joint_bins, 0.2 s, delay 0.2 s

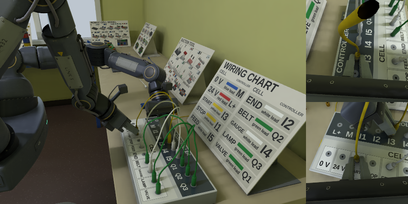R joints -11 44 1 127 24 -32 -38, 483 -78 849, 64 19 -74, 29 -96 1, 11. L joints 9 88 64 62 -59 51 -48, 590 -138 848, 3 -67 -74, -100 -4 0, 10. Torso joints 505. Base. Camera 378 -742 1267, 23 88 -42, 97 -26 0

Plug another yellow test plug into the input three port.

128 129 128 127 127 128 128 0 128 129 128 127 128 128 127 0 128 128 128 128
